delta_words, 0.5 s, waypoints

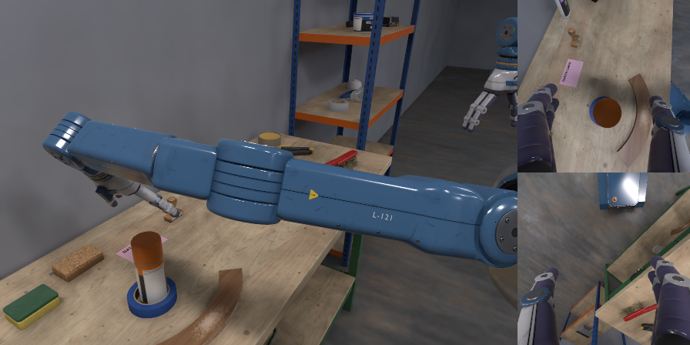R 639 318 970, 0 100 0, -97 0 -23, 126, tips 0 -75 146, 12 74 147, -12 74 147. L -246 407 682, 20 82 53, 93 1 -37, 126, tips 0 76 146, 12 -74 147, -12 -74 147. Camera 1558, 0 44 90, 100 -1 0

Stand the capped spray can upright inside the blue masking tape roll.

R right 0 tipaway 0 L right 30 up 27 away 32 cw 2t500500500i500500500m500501500
